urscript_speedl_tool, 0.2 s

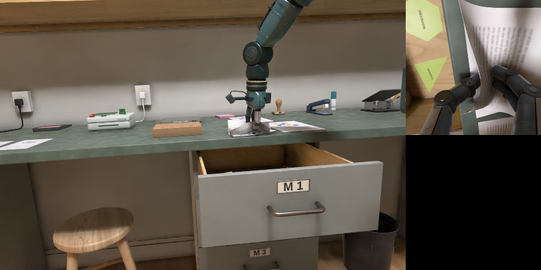R 152 138 769, -4 99 11, -9 -12 99, 9, tips 0 5 120, 10 28 123, -10 29 123. Camera 336, -1 18 98, 100 5 0

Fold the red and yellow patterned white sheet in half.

speedl(in_tool([0.000, 0.002, 0.001, 0.00, 0.00, 0.00]), a=5)
rq_move(207)
set_thumb([0.000, -0.043, -0.006])
set_index([0.000, 0.000, 0.000])
set_middle([0.000, 0.000, 0.000])
